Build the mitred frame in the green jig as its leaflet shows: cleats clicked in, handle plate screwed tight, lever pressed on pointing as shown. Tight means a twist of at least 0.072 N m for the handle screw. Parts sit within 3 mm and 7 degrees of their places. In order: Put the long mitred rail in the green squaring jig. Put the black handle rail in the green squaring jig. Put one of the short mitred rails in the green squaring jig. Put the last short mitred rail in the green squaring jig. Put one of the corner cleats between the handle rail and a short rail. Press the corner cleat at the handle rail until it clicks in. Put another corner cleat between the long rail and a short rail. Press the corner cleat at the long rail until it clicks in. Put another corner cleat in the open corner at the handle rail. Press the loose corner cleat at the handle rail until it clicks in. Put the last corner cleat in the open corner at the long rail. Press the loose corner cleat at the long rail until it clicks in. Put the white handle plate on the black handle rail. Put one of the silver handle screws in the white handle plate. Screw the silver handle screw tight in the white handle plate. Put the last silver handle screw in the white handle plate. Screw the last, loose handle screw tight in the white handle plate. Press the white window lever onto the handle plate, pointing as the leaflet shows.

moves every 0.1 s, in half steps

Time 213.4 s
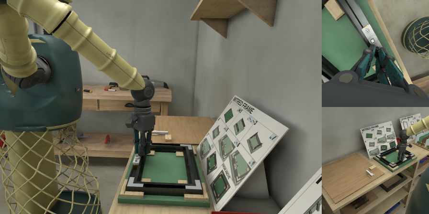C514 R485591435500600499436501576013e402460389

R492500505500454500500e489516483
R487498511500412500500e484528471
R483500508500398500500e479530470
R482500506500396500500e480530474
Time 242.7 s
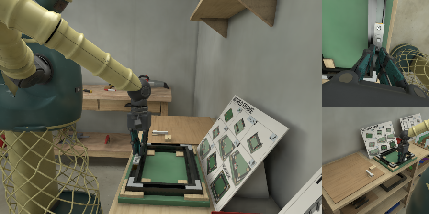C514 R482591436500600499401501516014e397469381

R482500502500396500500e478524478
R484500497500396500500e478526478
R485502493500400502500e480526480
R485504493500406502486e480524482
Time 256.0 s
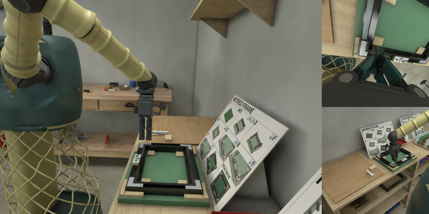C514 R487586456499598479495479402000e417463397

R502526524e530508518
R501522516e519508510
R501514510e510508505
R500510504
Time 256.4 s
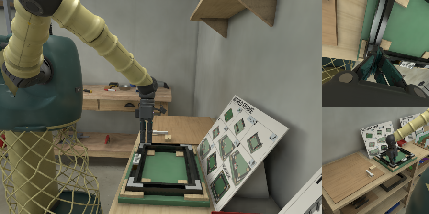C514 R487591460500598479497479402000e422464400

R498512502
R498512502
R500510502
R500504500
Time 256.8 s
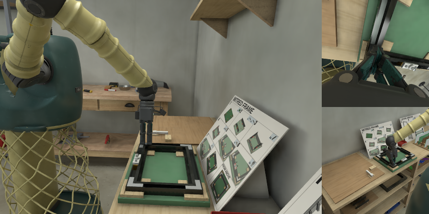C514 R487593460500598479497479402000e423465400

hold
hold
R500492500
R500480504
R502462524
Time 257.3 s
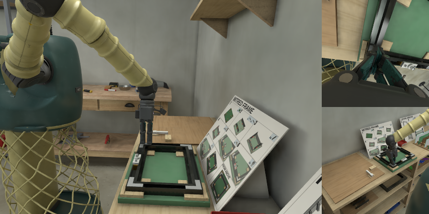C514 R487592460500598479496479402000e422464400

R504452550500500500514e506476522
R511458579506500499510e523484532
R517472601512500501517e536492541
R517488611516502501500e546504546
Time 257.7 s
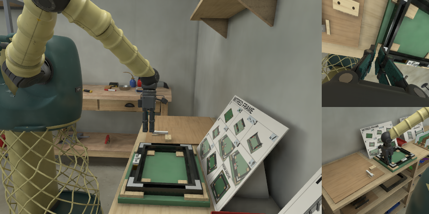C514 R489583477500599483497483401010e427460407

R516498617518502498526e548512544
R516504617518502498500e550516544
R516508613518500500500e550518546
R514524593514500501500e548522544
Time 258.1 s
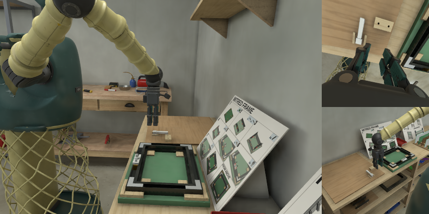C514 R493583502500600495496495400036e438463418

R510536569510500499500e541524539
R506534546e530522528
R502524526
R501512510
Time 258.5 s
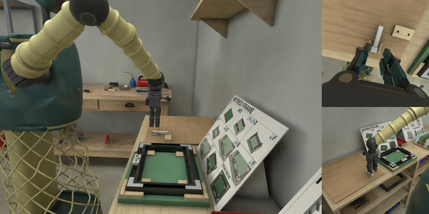C514 R495589512500600499496499400036e445467425

R500504502
hold
hold
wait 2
R500502500
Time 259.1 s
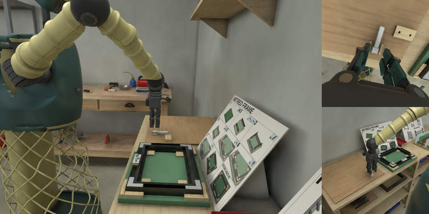C514 R495590513500600500496500400036e446467425

hold
hold
hold
R500510500
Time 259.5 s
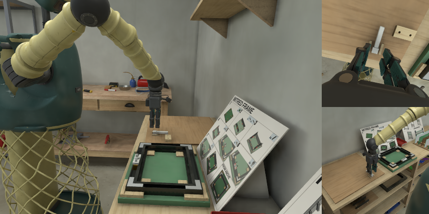C514 R495591513500600500496500400036e446467425

R500520500
R500524500
R500520502500498500500
R500512502
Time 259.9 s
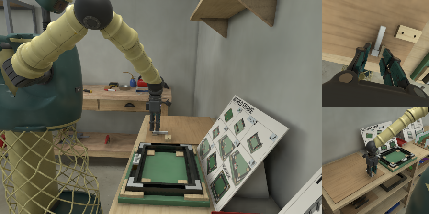C514 R495596513500600500496500400036e448469426

hold
hold
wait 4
R498504500
R498508500
